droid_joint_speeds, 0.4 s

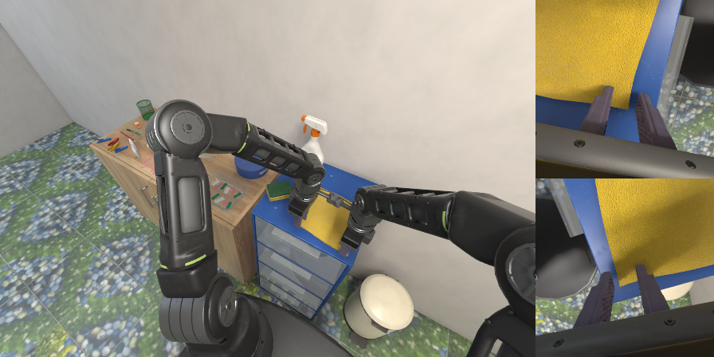R joints -36 37 -10 111 -19 42 -44, 441 -2 30, 2 0 -100, 100 -7 2, 30. L joints 26 30 36 119 -51 51 -50, 454 166 30, 2 0 -100, -100 8 -2, 30. Torso joints 596. Camera 39 42 722, 56 35 -75, 53 -85 0

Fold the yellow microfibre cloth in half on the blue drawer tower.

[0.06, 0.15, 0.00, -0.08, -0.01, -0.08, -0.02, 0.73, -0.04, 0.15, -0.08, -0.12, -0.09, -0.02, 0.01, 0.72, 0.000]
